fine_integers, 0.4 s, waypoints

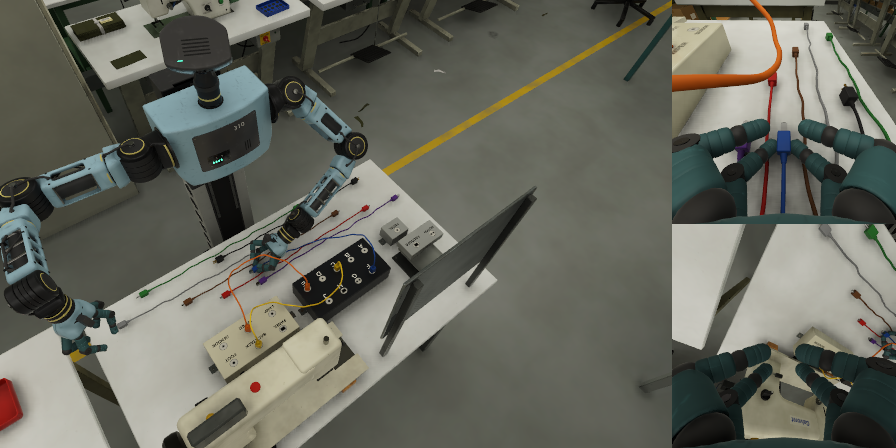R 390 -522 297, 21 15 -97, -57 82 0, 20, tips 19 -19 109, 19 18 108, -19 21 131, -19 -21 131. L 306 -77 33, 0 -87 -50, -100 0 0, 24, tips 19 20 109, 19 -20 109, -19 -13 131, -19 13 130. Base. Camera 959 -329 1306, -41 38 -83, 61 79 6
38971,-52181,29653,-8646,27556,1161,2005,1857,-1871,10877,1857,1754,10769,-1857,2094,13111,-1857,-2132,13106,30580,-7671,3279,15826,-15862,9150,2356,1857,1981,10913,1857,-1995,10930,-1857,-1345,13090,-1857,1342,13044,0,0,0

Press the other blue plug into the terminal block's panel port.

38952,-52152,29681,-8707,27532,1199,2147,1857,-1881,10883,1857,1750,10854,-1857,2088,13116,-1857,-2136,13098,29265,-2847,8279,15818,-15860,9148,2438,1857,1940,10882,1857,-1971,10932,-1857,216,12448,-1857,-199,12406,-7,7,0
